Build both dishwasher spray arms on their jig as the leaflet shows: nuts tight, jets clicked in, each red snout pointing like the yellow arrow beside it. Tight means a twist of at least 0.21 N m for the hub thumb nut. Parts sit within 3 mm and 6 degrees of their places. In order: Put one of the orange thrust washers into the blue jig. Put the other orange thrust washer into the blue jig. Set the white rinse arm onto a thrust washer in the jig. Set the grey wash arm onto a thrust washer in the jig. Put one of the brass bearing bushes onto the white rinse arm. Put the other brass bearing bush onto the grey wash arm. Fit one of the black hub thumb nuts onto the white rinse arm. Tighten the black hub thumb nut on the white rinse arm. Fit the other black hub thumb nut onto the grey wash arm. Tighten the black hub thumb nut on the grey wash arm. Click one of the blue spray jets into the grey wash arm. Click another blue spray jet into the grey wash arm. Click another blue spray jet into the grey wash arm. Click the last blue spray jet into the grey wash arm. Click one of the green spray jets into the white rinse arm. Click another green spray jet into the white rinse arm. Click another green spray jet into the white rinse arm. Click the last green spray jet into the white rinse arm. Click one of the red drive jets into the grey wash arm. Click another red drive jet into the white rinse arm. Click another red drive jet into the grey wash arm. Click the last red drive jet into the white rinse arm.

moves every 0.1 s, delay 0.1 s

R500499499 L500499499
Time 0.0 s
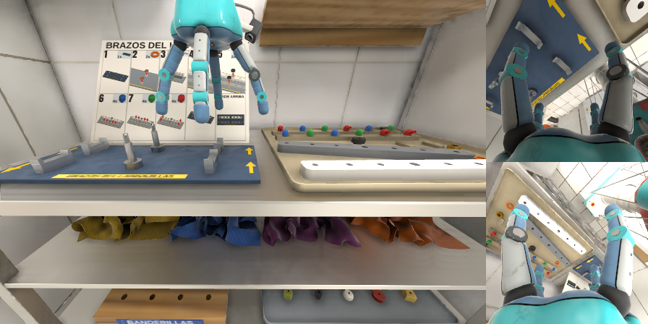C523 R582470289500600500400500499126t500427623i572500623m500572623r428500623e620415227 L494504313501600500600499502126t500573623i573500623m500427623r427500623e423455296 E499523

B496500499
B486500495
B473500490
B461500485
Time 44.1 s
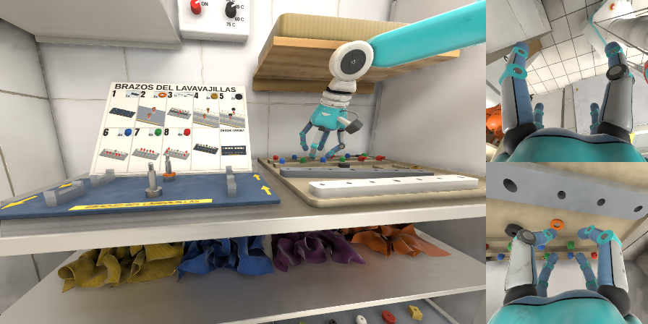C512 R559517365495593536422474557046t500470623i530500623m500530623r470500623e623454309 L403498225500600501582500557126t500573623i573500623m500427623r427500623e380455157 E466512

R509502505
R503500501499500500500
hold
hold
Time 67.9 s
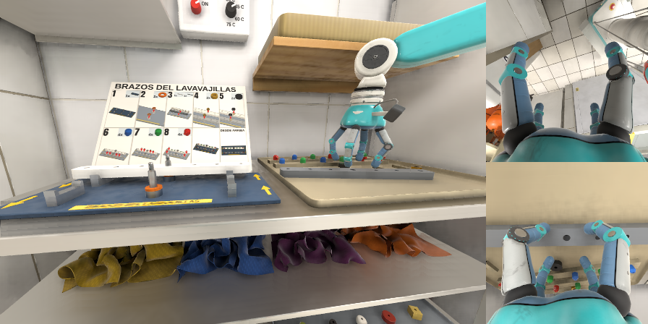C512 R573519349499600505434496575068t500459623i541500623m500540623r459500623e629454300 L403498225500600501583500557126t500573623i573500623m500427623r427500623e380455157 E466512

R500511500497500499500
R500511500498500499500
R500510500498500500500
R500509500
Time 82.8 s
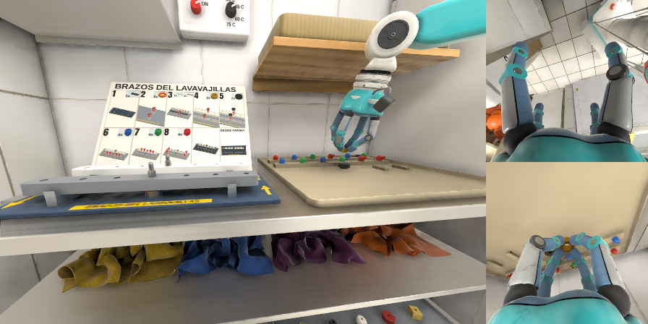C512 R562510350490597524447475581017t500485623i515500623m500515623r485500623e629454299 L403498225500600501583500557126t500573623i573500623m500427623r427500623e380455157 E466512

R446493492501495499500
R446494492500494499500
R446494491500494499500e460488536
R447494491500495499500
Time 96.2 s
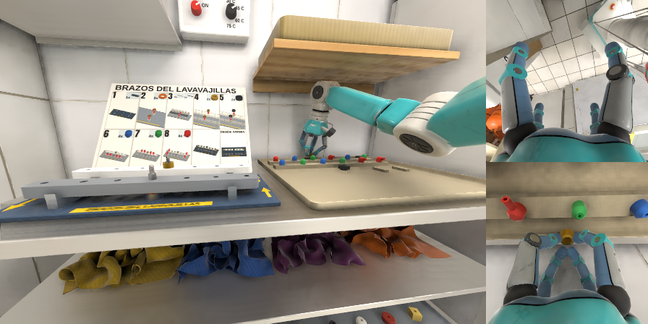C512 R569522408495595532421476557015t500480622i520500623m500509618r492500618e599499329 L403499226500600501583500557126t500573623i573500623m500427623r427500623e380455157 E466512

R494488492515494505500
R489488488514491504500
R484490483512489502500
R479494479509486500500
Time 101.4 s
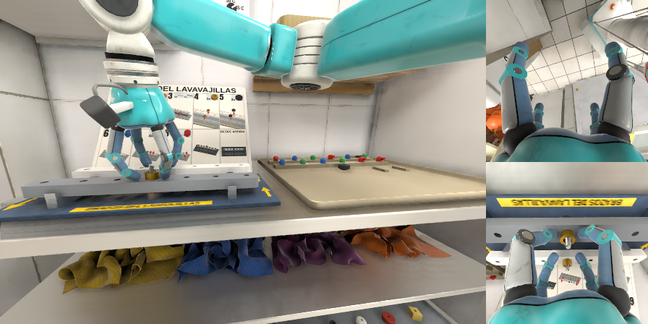C512 R466517319495596526421481558046t500470623i531500623m500530623r471500623e535469334 L403499226500600501583500557126t500573623i573500623m500427623r427500623e380455157 E466512

hold
R500497500
R500492500
R501486499501500500500r499500500
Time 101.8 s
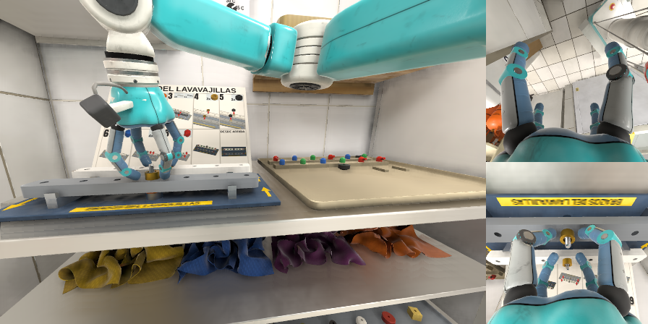C512 R466516319495596526421481558047t500469624i531500623m500530623r471500623e535468333 L403499226500600501583500557126t500573623i573500623m500427623r427500623e380455157 E466512

R502484499501500498500
R504483500501501495500t500500499e495482495
R511481501502501495500e505473497
R521479503502500498500t500499500i501500500m500502500r499500500
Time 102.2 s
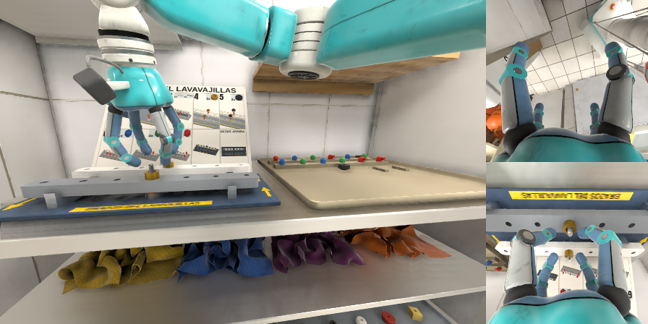C512 R468509319501596528421484558047t500469623i531500623m500530623r470500623e535461332 L403499226500600501582500557126t500573623i573500623m500427623r427500623e380455157 E466512

R535482505501498505500t500499500
R545488508499497510500
R550494511499498512500
R552498513499498513500
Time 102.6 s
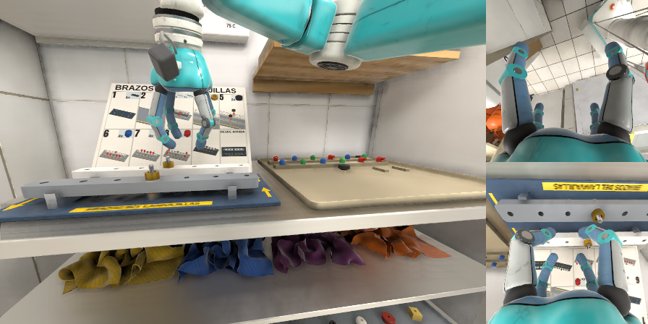C512 R486504323488595528422474556050t500469623i531500623m500531623r469500623e558459337 L403499226500600501583500556126t500573623i573500623m500427623r427500623e380455157 E466512

R551500514499498511500
R550501516499498508500
R549503518499499505500e571499481
R548504520e563495475
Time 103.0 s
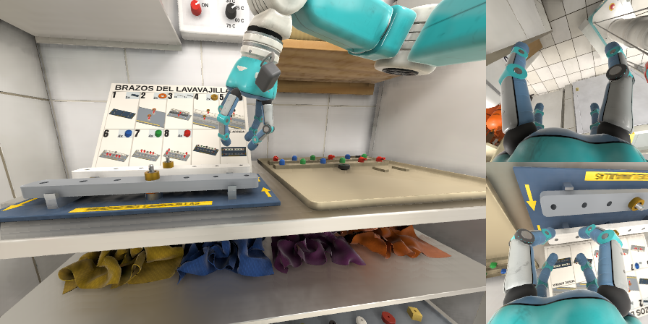C512 R508506330474593526424464554050t500468623i532500623m500532623r469500623e592461333 L403499226500600501582500557126t500573623i573500623m500427623r427500623e380455156 E466512

R547505521e554493471
R547506521500500498500
R547507521500501497500
R547508522501501496500
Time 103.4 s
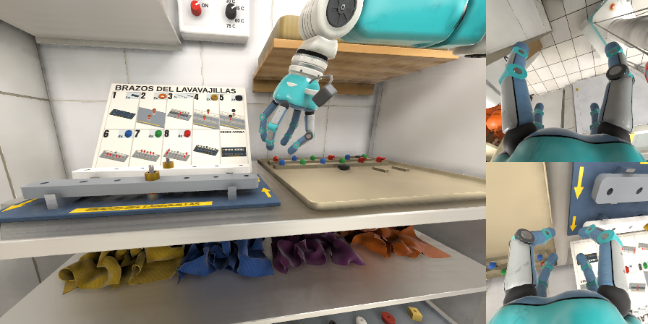C512 R528509340476594526424465555050t500468623i532500623m500532623r469500623e613458319 L403499226500600501582500557126t500573623i573500623m500427623r427500623e380455157 E466512

R546508522503501496500
R545509523504502497500
R545509524505502497500
R544509525507502496500
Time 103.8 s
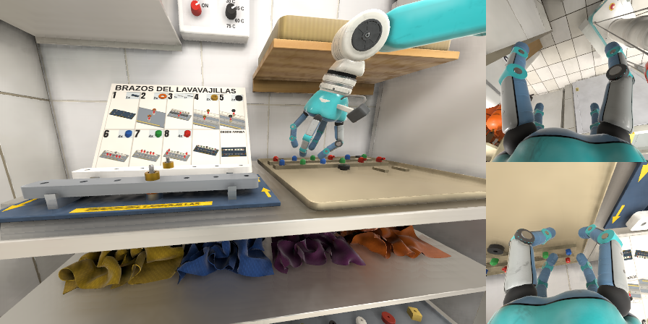C512 R548514350481593531423466555050t500468623i532500623m500532623r469500623e625453305 L403499226500600501582500557126t500573623i573500623m500427623r427500623e380455157 E466512

R543510527508502496500
R542510527506502496500
R541509528502502496500
R540509528497502495500
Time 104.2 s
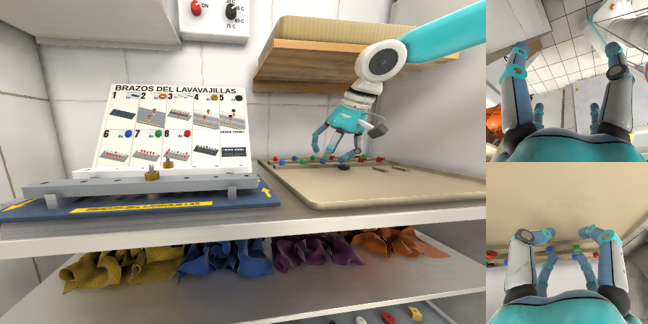C512 R567518362488591539423467554050t500468623i532500623m500532623r469500623e628450298 L403499226500600501583500557126t500573623i573500623m500427623r427500623e380455157 E466512

R535508524491502494500
R528506518486501494500
R520503512485500495500
R513501508488500496500
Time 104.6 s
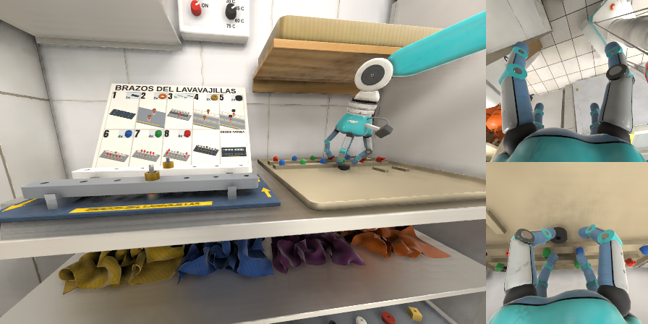C512 R580522370496598522421484560050t500468623i532500623m500532623r469500623e626453303 L403499226500600501583500557126t500573623i573500623m500427623r427500623e380455157 E466512

R507499503493500498500
hold
hold
hold
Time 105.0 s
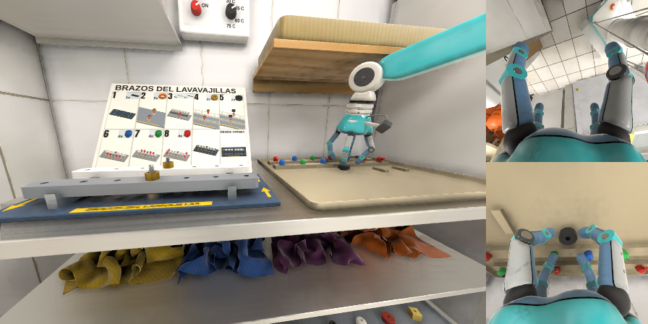C512 R582522371498599515421489561050t500468623i532500623m500532623r469500623e625454305 L403499226500600501582500557126t500573623i573500623m500427623r427500623e380455157 E466512

R499501499496500499500
R499504497492500499500
R499507497491500499500
R500509497492501499500
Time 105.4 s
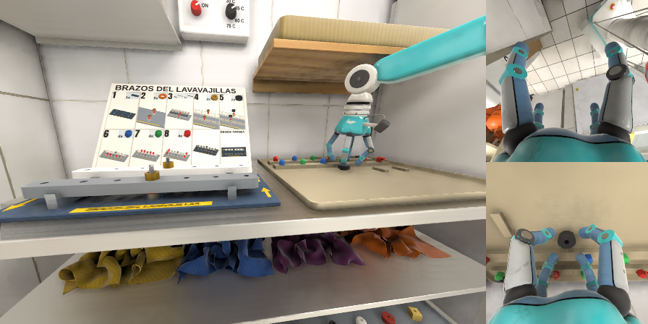C512 R581524370499600506421495561050t500468623i532500623m500532623r469500623e624456308 L403499226500600501583500556126t500573623i573500623m500427623r427500623e380455157 E466512

R500509498494501499500
R500507500497500499500
R501504500
R501500500
